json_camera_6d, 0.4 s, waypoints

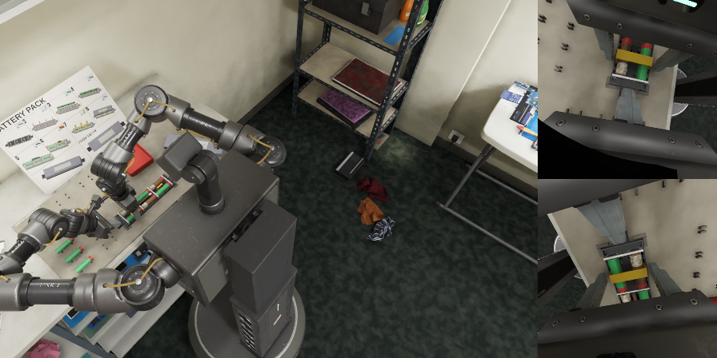R -498 115 1452, 0 54 84, -77 -54 35, 75. L -540 159 1429, 34 11 93, 77 53 -34, 0. Base. Camera 2172, 0 -54 -84
{"right": {"position": [-0.498, 0.115, 1.452], "rotation": [-0.637, 0.648, -0.418, -0.771, -0.535, 0.346], "gripper": 0.075}, "left": {"position": [-0.540, 0.159, 1.429], "rotation": [0.537, -0.838, -0.097, 0.772, 0.535, -0.344], "gripper": 0.000}, "base": [0.000, 0.000, 0.000]}

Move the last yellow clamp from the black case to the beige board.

{"right": {"position": [-0.499, 0.114, 1.453], "rotation": [-0.634, 0.651, -0.417, -0.773, -0.531, 0.347], "gripper": 0.048}, "left": {"position": [-0.540, 0.163, 1.435], "rotation": [0.536, -0.839, -0.090, 0.772, 0.531, -0.349], "gripper": 0.000}, "base": [0.000, 0.000, 0.000]}
